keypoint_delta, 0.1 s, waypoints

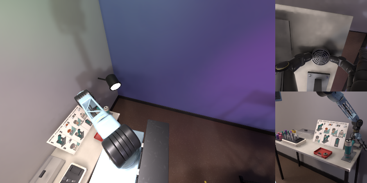R -608 1215 774, 0 100 0, 21 0 98, 51, tips 0 -40 167, 30 119 162, 0 34 165, -30 118 162. Camera 1234, 0 73 68, 100 0 0

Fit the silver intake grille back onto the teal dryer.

R500501500504499513497500484t500518492i500490507m500476488r500490508
